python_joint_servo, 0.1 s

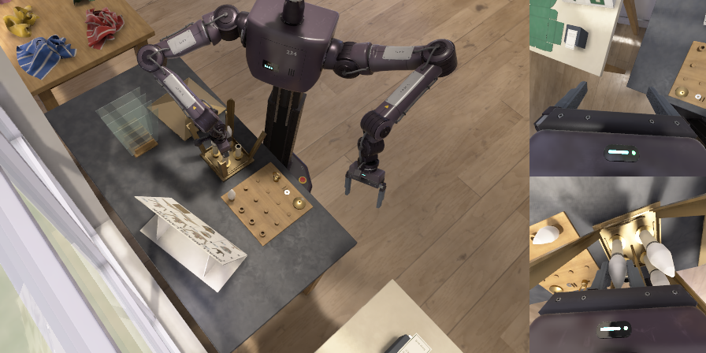R joints 69 49 -107 114 -62 -15 14, 307 -151 141, -14 13 -98, -69 -72 0, 31. L joints -2 119 -6 126 -54 -7 110, 449 424 398, 41 22 -88, -27 -90 -35, 110. Torso joints 945. Base. Camera 1204 238 1725, -47 -10 -88, -33 94 7
right.servo_j([1.201, 0.857, -1.861, 1.989, -1.075, -0.265, 0.242])
right.gripper.move(0.031)
left.servo_j([-0.043, 2.085, -0.106, 2.196, -0.949, -0.130, 1.921])
left.gripper.move(0.110)
torso.move(0.945)
base.move(0.000, 0.000, 0.000)

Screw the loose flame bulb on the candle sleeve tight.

right.servo_j([1.190, 0.867, -1.853, 1.994, -1.067, -0.274, 0.290])
right.gripper.move(0.046)
left.servo_j([-0.047, 2.085, -0.104, 2.194, -0.949, -0.130, 1.921])
